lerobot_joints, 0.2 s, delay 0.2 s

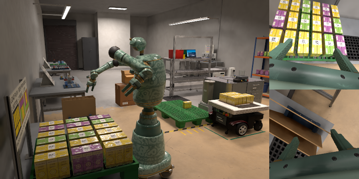R joints 100 35 -117 73 -119 68 54, 636 -298 333, 31 -15 -94, -45 -89 -1, 85. L joints 129 26 88 135 55 131 -18, 219 558 515, 74 16 -66, 21 -98 0, 110. Torso joints 323. Base. Camera 186 1906 838, -2 -98 -22, -100 3 0
{"right_j1.pos": 100.2, "right_j2.pos": 34.5, "right_j3.pos": -117.5, "right_j4.pos": 72.8, "right_j5.pos": -119.0, "right_j6.pos": 67.8, "right_j7.pos": 54.0, "right_grip.pos": 77, "left_j1.pos": 129.1, "left_j2.pos": 26.2, "left_j3.pos": 88.1, "left_j4.pos": 135.0, "left_j5.pos": 55.4, "left_j6.pos": 131.0, "left_j7.pos": -17.5, "left_grip.pos": 100, "t1.pos": 322.8, "forward.pos": 0.0, "left.pos": 0.0, "turn_left.pos": 0.0}

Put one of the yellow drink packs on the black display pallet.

{"right_j1.pos": 100.3, "right_j2.pos": 34.4, "right_j3.pos": -117.5, "right_j4.pos": 73.0, "right_j5.pos": -119.1, "right_j6.pos": 67.9, "right_j7.pos": 54.1, "right_grip.pos": 77, "left_j1.pos": 129.0, "left_j2.pos": 26.4, "left_j3.pos": 88.1, "left_j4.pos": 134.8, "left_j5.pos": 55.5, "left_j6.pos": 131.0, "left_j7.pos": -17.4, "left_grip.pos": 100, "t1.pos": 322.8, "forward.pos": 11.8, "left.pos": 32.4, "turn_left.pos": 2.9}
